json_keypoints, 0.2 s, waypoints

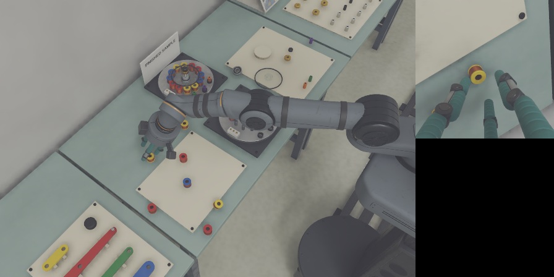R 776 350 906, 37 18 -91, -28 96 8, 46. Base. Camera 177 755 2035, 35 -42 -84, -79 -61 -2
{"arm": {"points": [731.6, 327.7, 1015.7, 784.9, 317.7, 903.6, 766.6, 381.3, 908.9]}, "base": [0.0, 0.0, 0.000]}

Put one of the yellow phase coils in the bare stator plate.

{"arm": {"points": [727.6, 327.8, 1002.3, 781.9, 317.7, 890.7, 763.5, 381.4, 895.8]}, "base": [0.0, -0.1, 0.000]}
